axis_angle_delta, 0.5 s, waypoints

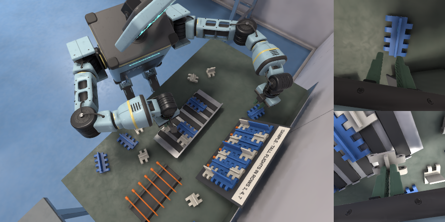R 466 -42 116, 0 -1 -100, 9 -100 1, 5. L 598 435 99, 0 -1 -100, 100 -5 0, 24. Base. Camera 762 -196 962, -38 20 -90, 48 88 -1

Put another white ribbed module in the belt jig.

right position: -2.0 5.9 -1.6; rotation: 0.02 0.00 1.00 15.0; gripper: 0.0
left position: 1.4 5.9 -4.4; rotation: 0.06 0.01 1.00 7.3
base: 0.0 0.0 0.0
